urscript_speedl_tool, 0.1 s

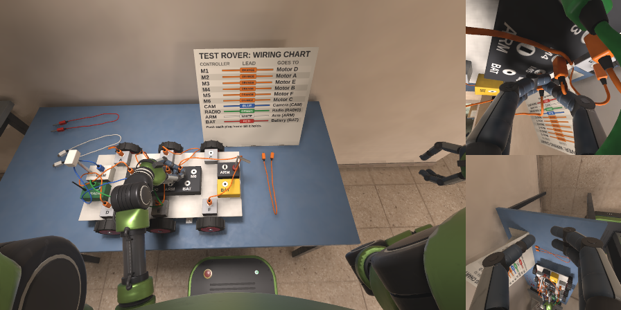R 547 562 292, -20 89 40, 7 42 -90, 24, tips 0 -22 145, 12 20 147, -12 20 146. L -196 709 351, 46 76 46, -57 -14 81, 0, tips 0 6 142, 12 3 142, -12 -15 148. Base. Head -1 60. Camera 1648, 0 87 50, 100 0 0

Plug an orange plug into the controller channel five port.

speedl(in_tool([0.000, 0.000, 0.000, 0.00, 0.00, 0.00]), a=5) # right
rq_move(206) # right
set_thumb([0.000, 0.000, 0.000]) # right
set_index([0.000, 0.000, 0.000]) # right
set_middle([0.000, 0.000, 0.000]) # right
speedl(in_tool([0.000, 0.000, 0.000, 0.00, 0.00, 0.00]), a=5) # left
rq_move(254) # left
set_thumb([0.000, 0.000, 0.000]) # left
set_index([0.000, 0.000, 0.000]) # left
set_middle([0.000, 0.000, 0.000]) # left
set_base([0.000, 0.000, 0.00])
set_head([0.00, 0.00])
